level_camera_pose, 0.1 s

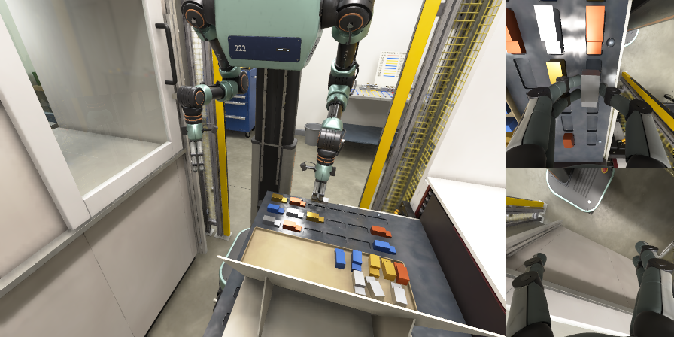R -205 427 795, 0 100 0, 22 0 -98, 126, tips 0 -75 146, 12 74 147, -12 74 147. L 262 544 723, -1 100 0, 34 1 94, 20, tips 0 19 145, 12 -18 147, -12 -18 146. Base. Camera 620, 1 51 86, 100 -2 0
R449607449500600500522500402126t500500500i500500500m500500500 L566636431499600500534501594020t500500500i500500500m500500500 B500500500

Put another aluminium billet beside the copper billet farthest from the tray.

L566640433500600500530500595005t500482493i500514495m500514495
